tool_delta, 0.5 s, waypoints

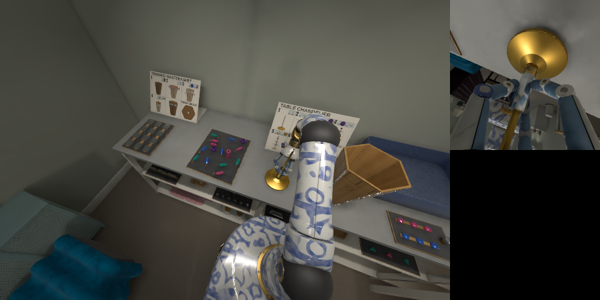R 299 700 403, -28 84 -47, 88 3 -48, 24, tips 0 -20 146, 16 10 145, -19 10 147. Base. Head 20 52. Camera 1609, 0 79 62, 100 0 0

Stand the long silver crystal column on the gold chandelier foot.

R500499503500500500504t500498500i502502500m498502500 B500500500
